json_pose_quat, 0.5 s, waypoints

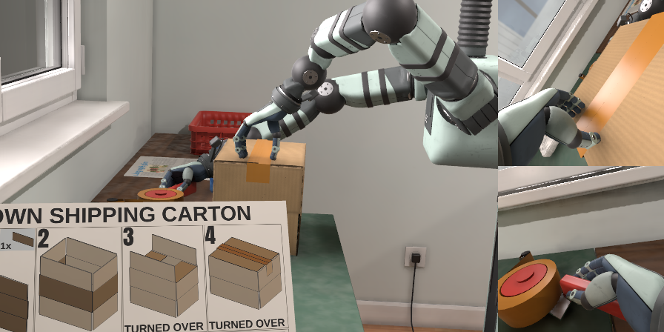R 730 -40 805, 19 82 -54, 97 -24 -3, 16, tips 11 22 105, 19 51 105, 3 51 105, -10 50 99. L 489 177 966, 0 0 -100, -100 9 0, 48, tips 11 -9 105, 18 -70 105, 3 -69 105, -10 -71 102. Base. Camera 313 1687 1274, 13 -97 -22, -99 -14 4
{"right": {"position": [0.730, -0.040, 0.805], "rotation": [0.306, -0.697, -0.534, -0.368], "gripper": 0.016, "thumb": [0.011, 0.022, 0.105], "index": [0.019, 0.051, 0.105], "middle": [0.003, 0.051, 0.105], "ring": [-0.010, 0.050, 0.099]}, "left": {"position": [0.489, 0.177, 0.966], "rotation": [0.001, -0.676, 0.737, -0.001], "gripper": 0.048, "thumb": [0.011, -0.009, 0.105], "index": [0.018, -0.070, 0.105], "middle": [0.003, -0.069, 0.105], "ring": [-0.010, -0.071, 0.102]}, "base": [0.000, 0.000, 0.000]}

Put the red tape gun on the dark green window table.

{"right": {"position": [0.730, -0.040, 0.794], "rotation": [0.308, -0.697, -0.533, -0.368], "gripper": 0.003, "thumb": [0.010, 0.022, 0.105], "index": [0.020, 0.051, 0.105], "middle": [0.003, 0.052, 0.105], "ring": [-0.011, 0.050, 0.099]}, "left": {"position": [0.488, 0.178, 0.962], "rotation": [0.000, -0.676, 0.737, 0.000], "thumb": [0.013, -0.009, 0.105], "middle": [0.003, -0.070, 0.105]}}
